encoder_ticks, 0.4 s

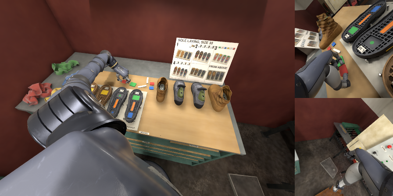R joints 70 91 -45 127 73 -91 57, 422 -421 364, 0 0 -100, 91 -42 0, 96, tips 15 -12 123, 21 106 124, 4 106 125, -13 107 122, -28 104 102. L joints 13 60 2 50 93 -89 -101, 402 598 39, 0 0 -100, -44 90 0, 18, tips 17 -23 107, 17 -68 109, 7 -44 65, -10 -41 59, -21 -40 53. Torso joints 799. Base. Head 45 53. Camera 102 52 642, 42 42 -80, 70 -71 0
2839,3087,1540,3489,2880,1017,2702,96,15,-12,123,21,106,124,4,106,125,-13,107,122,-28,104,102,2197,2725,2071,2617,3111,1030,899,18,17,-23,107,17,-68,109,7,-44,65,-10,-41,59,-21,-40,53,799,0,0,2048,2557,2656

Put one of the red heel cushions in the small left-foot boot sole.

2839,3087,1540,3490,2880,1017,2702,96,15,-12,123,21,106,124,4,106,125,-13,107,122,-28,104,102,2193,2731,2077,2628,3116,1024,909,3,17,-27,105,18,-63,106,7,-44,65,-10,-41,58,-21,-41,52,799,0,0,2048,2556,2656
